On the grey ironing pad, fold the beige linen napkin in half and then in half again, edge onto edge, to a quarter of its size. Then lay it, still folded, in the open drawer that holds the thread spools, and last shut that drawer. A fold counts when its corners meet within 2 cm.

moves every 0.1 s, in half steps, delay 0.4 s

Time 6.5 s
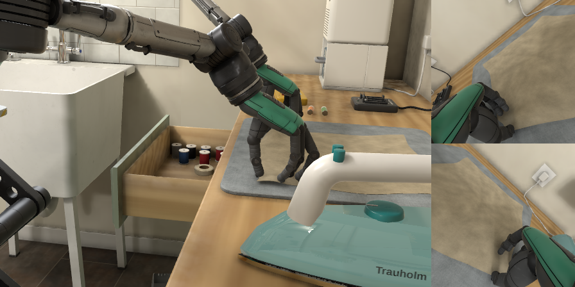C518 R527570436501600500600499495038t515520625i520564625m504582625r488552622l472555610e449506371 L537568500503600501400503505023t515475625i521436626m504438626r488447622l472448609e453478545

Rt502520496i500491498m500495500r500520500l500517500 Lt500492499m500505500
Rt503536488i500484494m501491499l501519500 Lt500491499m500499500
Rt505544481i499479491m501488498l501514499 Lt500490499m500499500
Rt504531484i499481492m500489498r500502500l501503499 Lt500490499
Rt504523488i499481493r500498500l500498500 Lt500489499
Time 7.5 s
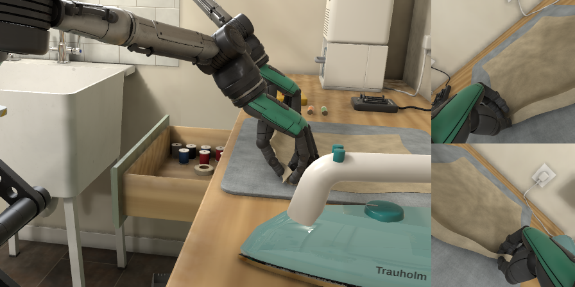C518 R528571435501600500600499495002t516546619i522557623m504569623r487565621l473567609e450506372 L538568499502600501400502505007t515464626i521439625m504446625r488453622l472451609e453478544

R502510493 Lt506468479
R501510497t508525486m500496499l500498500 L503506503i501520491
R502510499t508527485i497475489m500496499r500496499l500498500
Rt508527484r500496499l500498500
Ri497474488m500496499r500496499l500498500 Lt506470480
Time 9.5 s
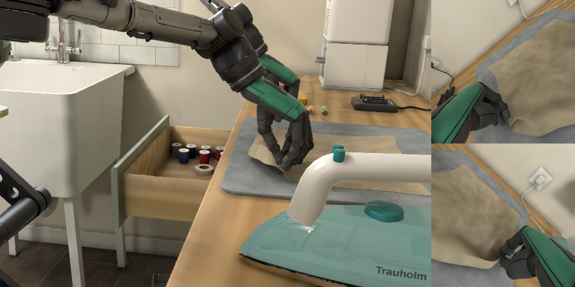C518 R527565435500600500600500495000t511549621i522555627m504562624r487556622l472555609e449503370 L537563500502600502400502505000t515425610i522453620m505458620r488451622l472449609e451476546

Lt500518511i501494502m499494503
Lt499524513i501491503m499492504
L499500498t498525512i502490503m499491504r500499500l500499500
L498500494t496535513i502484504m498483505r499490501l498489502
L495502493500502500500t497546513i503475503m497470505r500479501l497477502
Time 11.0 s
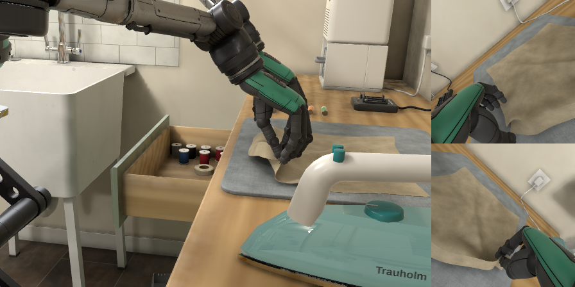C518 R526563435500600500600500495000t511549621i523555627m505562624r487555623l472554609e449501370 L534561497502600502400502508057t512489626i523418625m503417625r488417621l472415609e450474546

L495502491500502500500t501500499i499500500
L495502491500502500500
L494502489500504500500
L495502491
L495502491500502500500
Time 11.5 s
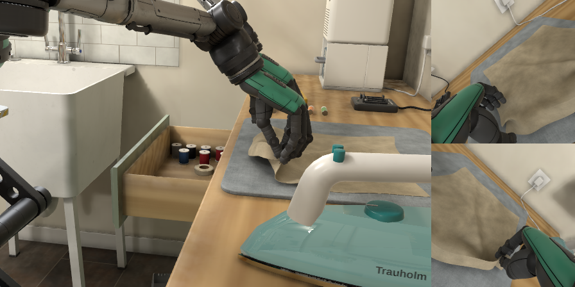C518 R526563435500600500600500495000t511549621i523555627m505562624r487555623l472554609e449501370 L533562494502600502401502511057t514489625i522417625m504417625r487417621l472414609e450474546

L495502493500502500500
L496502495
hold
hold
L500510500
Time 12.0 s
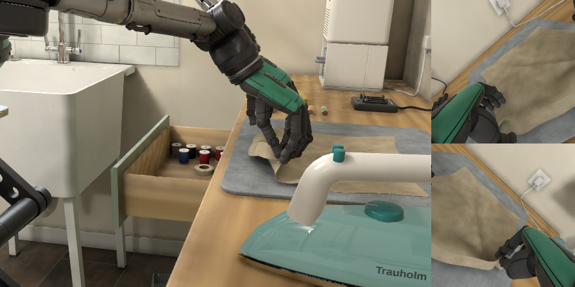C518 R526563436500600500600500495000t511549621i523555627m505562624r487555623l472554609e449501370 L532562492502600502401502513057t514489624i521417625m504417625r487417621l472414609e451474545

L498518501
L498520501
L498516501
hold
hold
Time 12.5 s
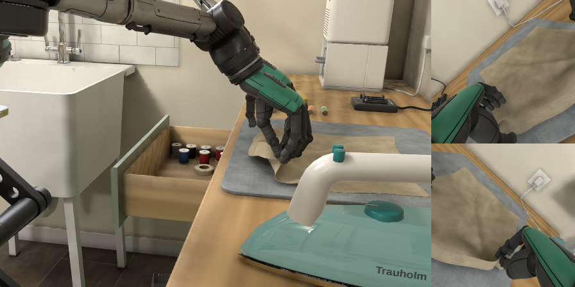C518 R526563435500600500600500495000t511549621i523555627m505562624r487555623l472554609e449501370 L532564491502600502401502514057t514489624i521417625m504417625r487417621l472414609e451475545

L500500500
hold
hold
L501504502
L501508502
L500512500
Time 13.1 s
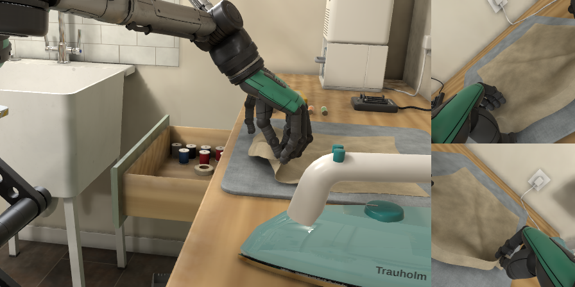C518 R526563435500600500600500495000t511549621i523555627m505562624r487555623l472554609e449501370 L531567491502600502401502513057t514489624i521417625m504417625r487417621l472414609e452476544

L500512500
L498514501t501500500
L498516501
hold
L498514501m501499501
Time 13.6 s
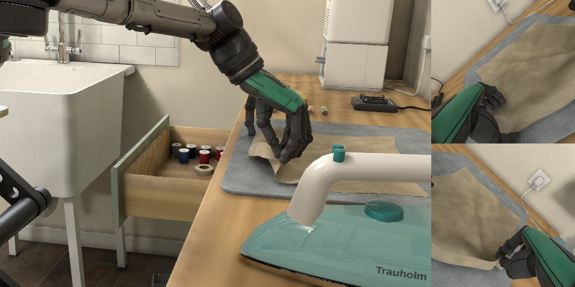C518 R526563435500600500600500495000t511549621i523555627m505562624r487555623l472554609e449501370 L532568492502600502401502514057t514489624i521417625m504417625r487417621l472414609e453477544

hold
Lm501498501
hold
Lt501499501
Lt501496501i500503501m501502501r500503500l500502500
Lt501495500i500505500m500504500r500505500l500504500
L500514500m500505500r500505500l500504500
L503514501i500505500m500505500r500505500l500504500
L504514500i500505500m500505500r500505500l500504500
Lt500495500i500505500m500505500r500505500l500504500
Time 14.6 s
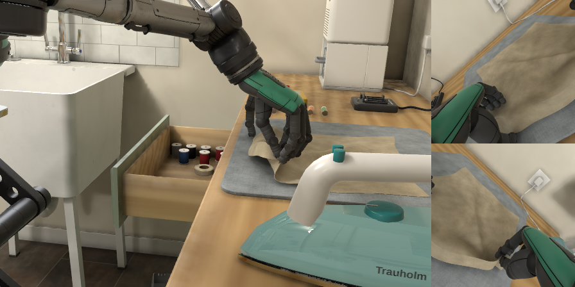C518 R526562435500600500600500495000t511549621i523555627m505562624r487555623l472554609e449502370 L532568491503600502401503513057t515489625i521418626m504418625r487417621l472415609e453477544

L501514502t500495500i500505500m500505500r500505500l500504500
L503514501t500494500i500505500m500505500r500505500l500504500
L503516501i500505500m500505500r500505500l500504500
L503516501t500494500i500505500m500505500r500505500l500505500
L503514501i500505500m500505500r500505500l500505500
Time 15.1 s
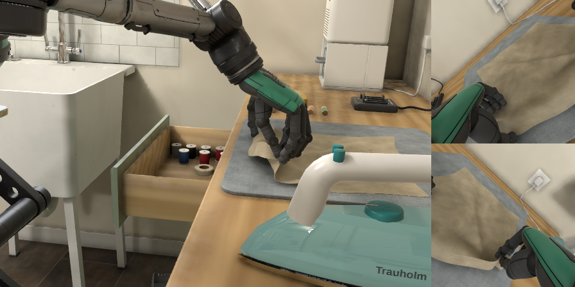C518 R526562435500600500600500495000t511549621i523555627m505562624r487555623l472554609e449501370 L533568491503600501401503514050t515488624i521423625m504423625r487425621l472421609e453477543

L503514501t500493500i500506500m500505500r500505500l500505500
L503516501i500506500m500505500r500505500l500505500
L503516501t501493500i500506500m500505500r500505500l500506500
L503516501t501492500i500506500m500505500r500505500l500506500
Li500507500m500505500r500505500l500506500
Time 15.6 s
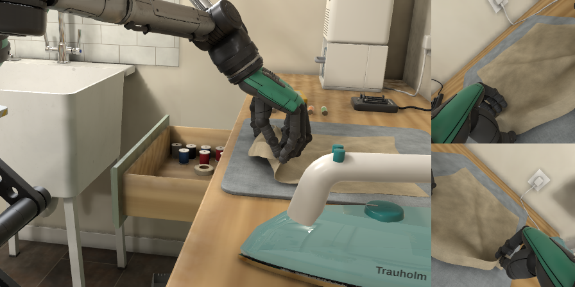C518 R526562435500600500600500495000t511549621i523555627m505562624r487555623l472554609e449501370 L534568491503600501401503513044t514487624i521427626m504430625r487433621l472428609e454477543

L501516502t500492500i500507500m500505500r500505500l500506500
L501516502t500492499i500502499m500505500r500505500l500506500
L501516502t500492499m500505500r500505500l500506500
L501516502t500492500m500505500r500505500l501506500
L503514503t500492500m500503500r500506500l501506500
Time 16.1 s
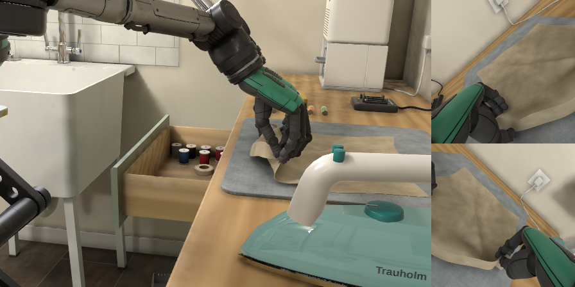C518 R526562435500600500600500495000t511549621i523555627m505562624r487555623l472554609e449501370 L535568491503600501401503514032t515482625i521433626m504438625r487441622l472437609e454478542

L505516502t500491500m500499500r500506500l500505500
L505516502500500500500t500489499i500499500
L505516502t500487499
Lt501486498
Lt501485498
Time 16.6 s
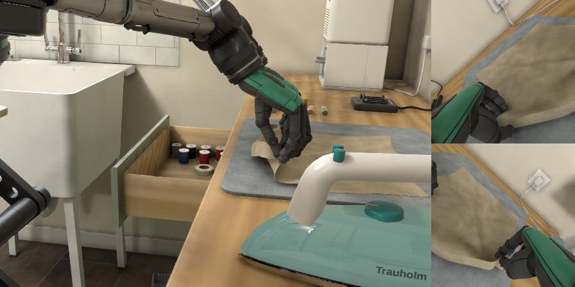C518 R526562435500600500600500495000t511549621i523555627m505562624r487555623l472554609e449501370 L536568490503600501401502514021t515476625i521435625m504445626r487449622l473448610e455478541

L503516503t501485498
hold
Lt501487498
Lt501487498
L503514503
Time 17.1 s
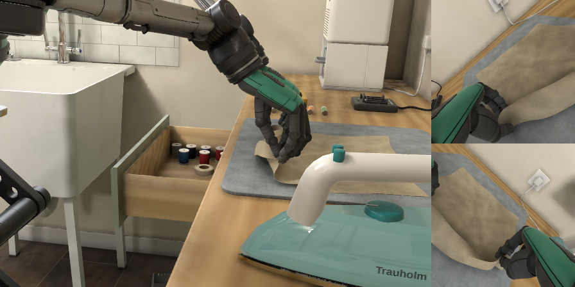C518 R526562435500600500600500495000t511549621i523555627m505562624r487555623l472554609e449501370 L536568490502600501401502514020t514473626i521434625m504443625r487453622l472451610e455478541

L503512503t501488498
L503510503t501488498
L503508503t501488498i500501500m500502500r500496500l500498500
L503506503t503475490i500509497m501506497r500491499l500491500
Lt505462480i500518494m501511495l500492500
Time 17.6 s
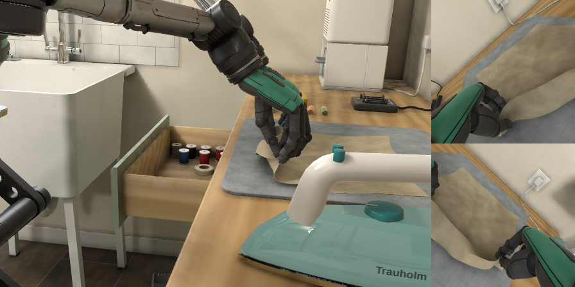C518 R526562435500600500600500495000t511549621i523555627m505562624r487555623l472554609e449501370 L536568490502600501401502514012t514465626i521434625m504443625r487453622l472451610e455478541

Lt506461475i499520493m501512494r500496500
Li499519493
L497502499
hold
hold
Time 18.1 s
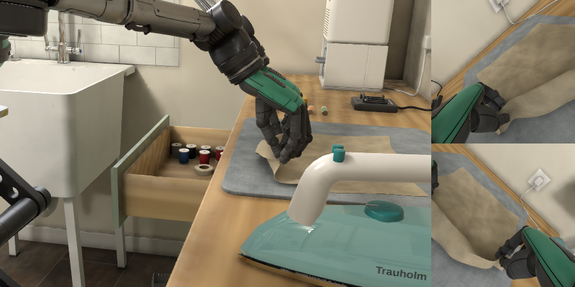C518 R526563435500600500600500495000t511549621i523555627m505562624r487555623l472554609e449501370 L537568491502600501401502514000t515454624i521437624m504444625r487446621l472444610e455478541

R494486502500506500500 L494482502
R486470508500510500500 L489458506
R479456512500512500500 L486438509
R475454514500512500500 L483432511
R473452514 L479430512
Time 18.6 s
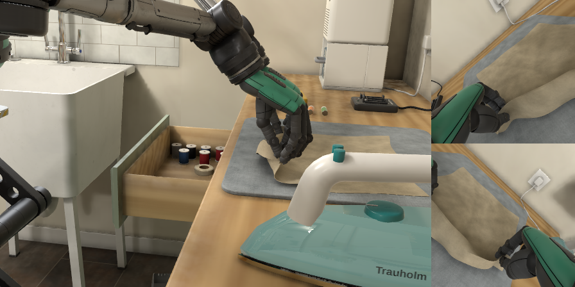C518 R526562435500600500600500495000t511549621i523555627m505562624r487555623l472554609e449501370 L537568491503600501401502514000t516453624i521438624m505443625r487445622l472443610e455478541

R472454517 L476432515
R471456515 L472436517
R473458514 L470438518
R475464514 L472446517
R479470512 L476456515
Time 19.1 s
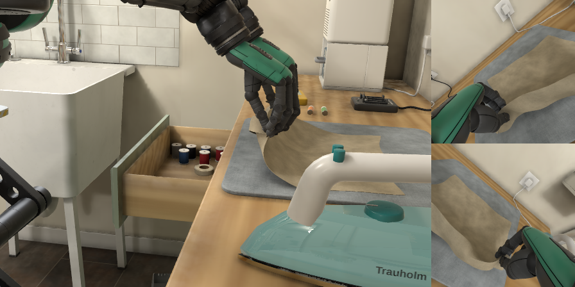C518 R521551438500600500599500486000t511549621i523555627m505562624r487555623l472554609e449496370 L532552494503600501401503513000t516453624i521439624m505443625r487445622l472443610e448471546

R488482507 L486476509
hold
hold
hold
hold
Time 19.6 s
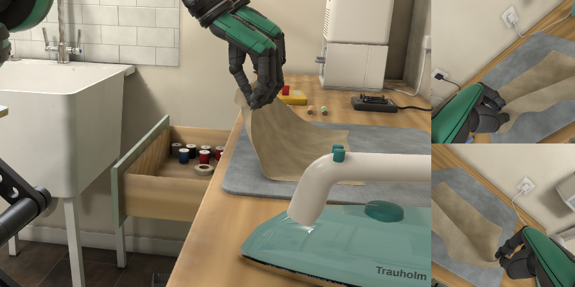C518 R514542442500600500599500487000t511549621i523555627m505562624r487555623l472554609e448492370 L525538498503600501401503513000t516453624i521439624m505443625r487445622l472443610e438468554

hold
hold
R495470504499500498500 L496468506499500498500
R490440508500500496500 L490438512500502494500
R485416512499500492500 L485416516499502492500
R483412511499500492500 L483414517499500492500
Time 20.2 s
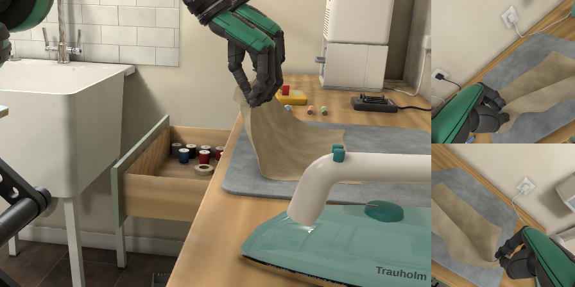C518 R514542442500600500599500486000t511549621i523555627m505562624r487555623l472554609e448491370 L525538498502600501401502513000t516453624i521439624m505443625r487445622l472443610e438468555

R485410510499500492500 L488410513499500492500
R489412506499500492500 L489412511499500492500
R491416504497500493500 L492416507499500492500
R492422501497500493500 L493422503500500494500
R492432501500500494500 L494432500500500494500
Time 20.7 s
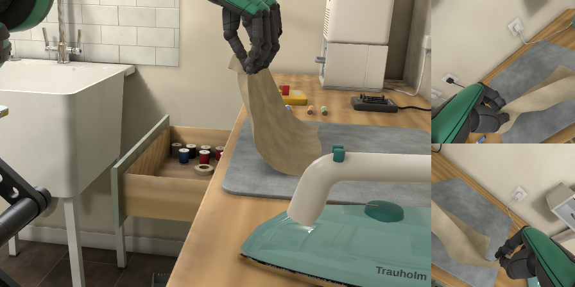C518 R512527444505600499599495486000t512549621i523555627m505562624r487555623l472554609e447484370 L523523501507600501401507514000t516453624i521439624m505443625r487445622l472443610e430466559

R494446500500500494500 L494446500500500494500
R497468499 L498468501
L500488500
hold
hold
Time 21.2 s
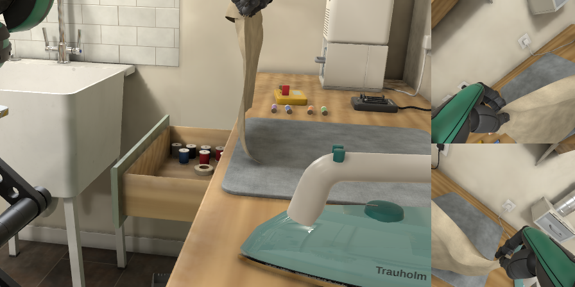C518 R510506445512599498598488487000t512549621i523555627m505562623r487555622l472554609e445475372 L520503502514599500402514514000t516453624i521439624m505443625r487445622l472443610e424464561

hold
hold
hold
R500500500
hold
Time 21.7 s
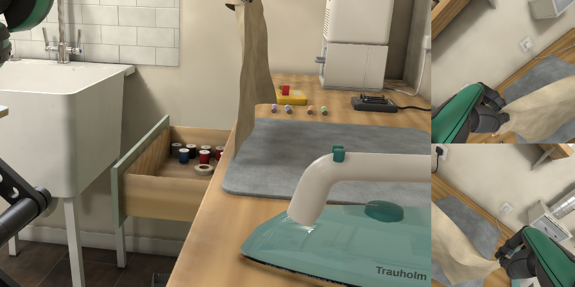C518 R510502445513599498598486487000t512549621i523555627m505562623r487555622l472554609e444474372 L520499502515599500402515514000t516453624i521439624m505443625r487445622l472443610e424463561

hold
hold
hold
hold
hold
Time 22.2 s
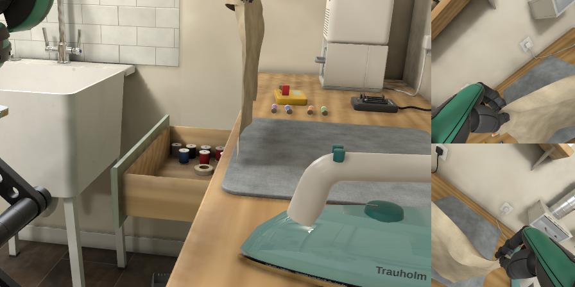C518 R510503445513599498598486487000t512549621i523555627m505562623r487555622l472554609e444474372 L520499502515599500402515514000t516453624i521439624m505443625r487445622l472443610e424463561

hold
hold
hold
hold
hold
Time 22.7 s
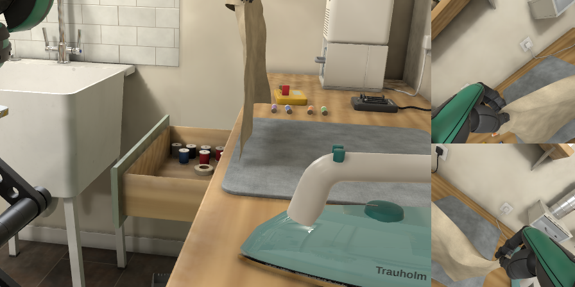C518 R510503445513599498598486487000t512549621i523555627m505562623r487555622l472554609e444474372 L520499502515599500402515514000t516453624i521439624m505443625r487445622l472443610e424463561

hold
hold
hold
hold
hold
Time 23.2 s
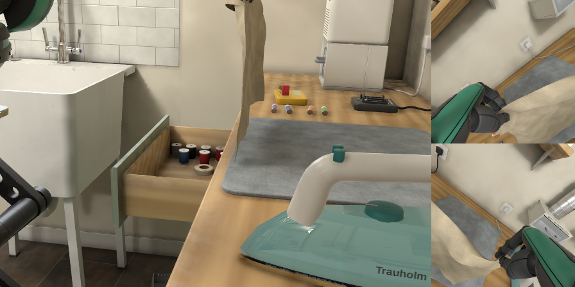C518 R510503445513599498598486487000t512549621i523555627m505562623r487555622l472554609e444474372 L520499502515599500402515514000t516453624i521439624m505443625r487445622l472443610e424463561

hold
hold
hold
hold
hold
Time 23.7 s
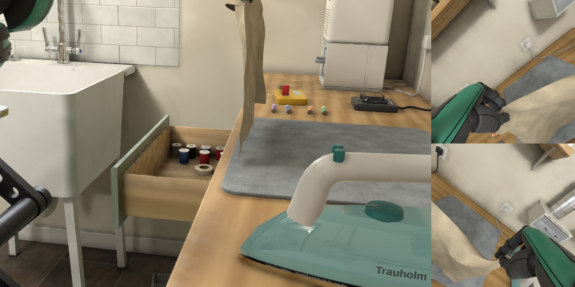C518 R510503445513599498598486487000t512549621i523555627m505562623r487555622l472554609e444474372 L520499502515599500402515514000t516453624i521439624m505443625r487445622l472443610e424463561

hold
hold
hold
hold
hold
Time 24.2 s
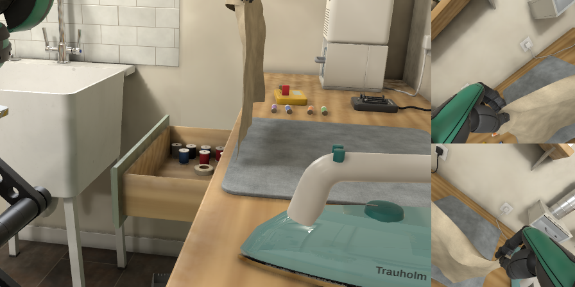C518 R510503445513599498598486487000t512549621i523555627m505562623r487555622l472554609e444474372 L520499502515599500402515514000t516453624i521439624m505443625r487445622l472443610e424463561

hold
R509520495 L512518493
R521540488 L526538488
R534552483 L539548485499500498500
R543550484499500498500 L546548487
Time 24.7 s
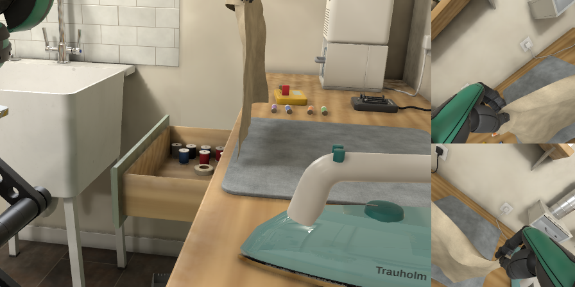C518 R510503445513599498598486487000t512549621i523555627m505562623r487555622l472554609e444474372 L520499502515599500402515514000t516453624i521439624m505443625r487445622l472443610e424463561

R549546488499500496500 L552544491499500496500
R552542491500500494500 L553540493500500494500
R555540492500500494500 L555540494500500494500
R555542492498500494500 L555542494498500494500
R555544492 L555542494498500494500
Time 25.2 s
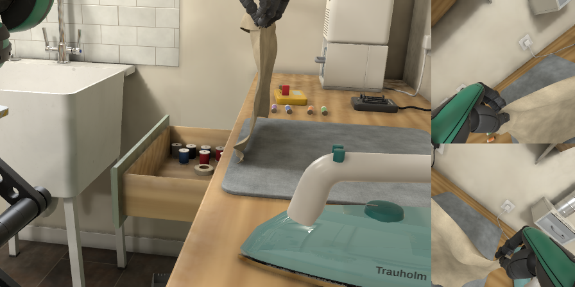C518 R517513442514599498598486487000t512549621i523555627m505562623r487555622l472554609e446478371 L529509499516599500402516514000t516453624i521439624m505443625r487445622l472443610e429463558

R552546491500500496500 L554544495
R552544491500500494500 L554544495500498496500
R550546492 L554544495500498494500
R550546492499500496500 L552544496
R550548492 L552546496499500496500
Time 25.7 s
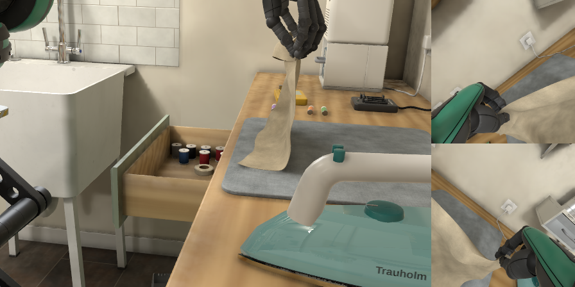C518 R530523440517598497598483487000t511549621i523555627m505562623r487555622l472554609e449484375 L542518498520598499403520514000t516453624i521439624m505443625r487445622l472443610e439464550

R548548492500500496500 L551546498
R546548491 L549546499
R540542493 L542540499499500496500
R534532494 L535530497
R518518496 L522516500
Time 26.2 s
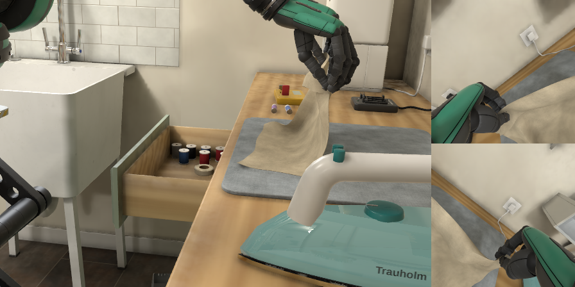C518 R545536438520598497597480487000t511549621i523554627m505562623r487555622l472554609e451491381 L557531496522597499404522514000t516453624i521439624m505443625r487445622l472443610e450469542

R506504498 L507504502501498497500
R499498498499500498500
hold
hold
hold
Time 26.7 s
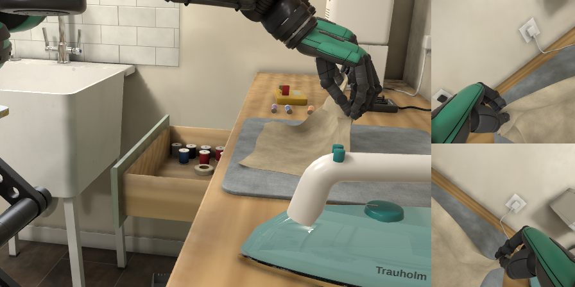C518 R553544437521598497597479487000t511549621i523554627m505562623r487555622l472554609e453497387 L565540494523597498404523515000t516453624i521439624m505443625r487445622l472443610e457476535

R495504508500506500500 L507504508500506500500
R487510518500512500500 L512508515500510500500
R484512525498514501500 L514510520500514500500
R484512525498514501500 L515508522500514500500
R485510523500514500500 L514510520500514500500
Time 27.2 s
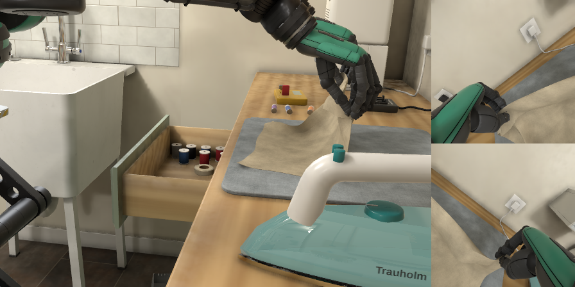C518 R553544437522598497597478487000t511549621i523554627m505562623r487555622l472554609e453497387 L565539495524597499404524514000t516453624i521439624m505443625r487445622l472443610e457475535

R485510518499512498500 L513510517499512498500
R491506510499508498500 L509506512
hold
Rm500494498
L499498503500500500500
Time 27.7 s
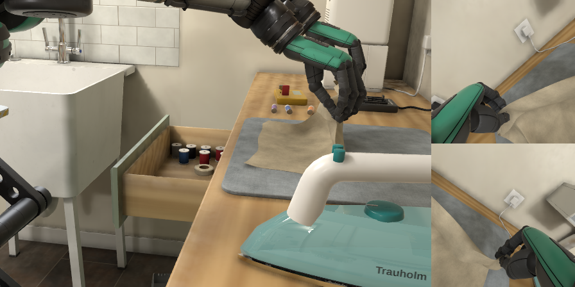C518 R550547443521598494594478474000t511549621i523554627m505562623r487554622l472554609e453498393 L569543499523597496406523527000t516453624i521439624m505443625r487445622l472443610e458482538

hold
hold
R497512503500496506500 L494510507500496504500
R491522505502490510500 L486522508501490508500
R488530507502488510500 L480530510502488510500
R486532508504488509500 L476530509504488511500
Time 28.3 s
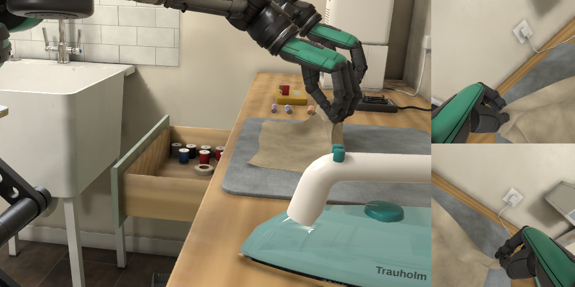C518 R549548444522597493593477472000t511549621i523554627m504562624r487554622l472554609e453499395 L570543499524597495407524529000t516453624i521439624m505443625r487445622l472443610e459485539

R480532510504490511500 L474530510504492511500
R478528508502494512500 L472526511502494512500
R474524510502498512500 L471524513502498512500
R472522511502498512500 L469522514502498512500
R474520510502498512500 L473518512502500510500t505464477
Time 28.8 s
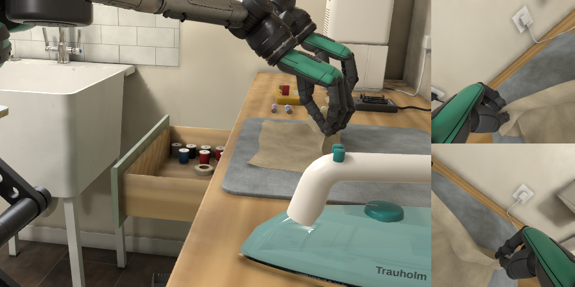C518 R546555446515599497597485479000t511549621i523554627m504562624r487554622l472554609e453501394 L565550501517599499404516521000t516453624i521439624m505443625r487445622l472443610e459483538

R478516508502500510500 L478514508501500508500
R487508505 L487508505
hold
L498500501501500502500
hold
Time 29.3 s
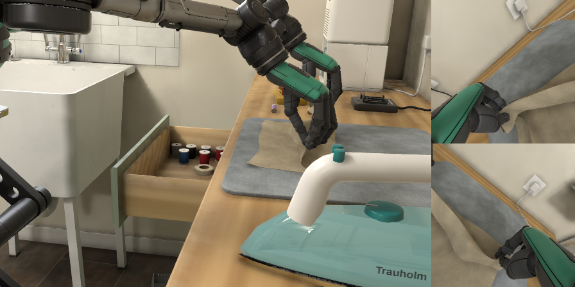C518 R539561449504600499598496481000t511549621i523554627m504562624r487554622l472554609e453503393 L558556504507600501402507520000t516453624i521439624m505443625r487445622l472443610e457483540

hold
hold
R490502502501498502500 L492502501499500503500
R484506504501498504500 L484508502500500504500
R484512502501500504500 L479512501500498504500
R488516502501500504500 L483516500500498504500
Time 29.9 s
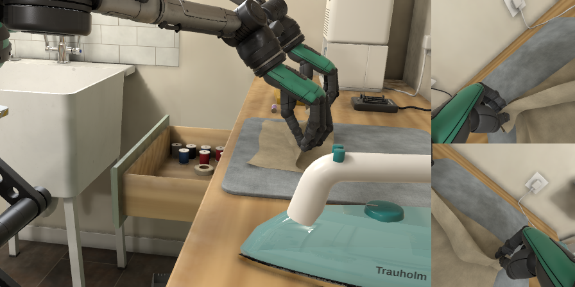C518 R538562449503600499598497480000t511549621i523554627m504562624r487554622l472554609e453503393 L557557504505600501402505520000t516453624i521439624m505443625r487445622l472443610e457483541

R494520500 L490520497
R500522500 L497524497
R503522501 L500524496
R503520501 L501520497
L501512497
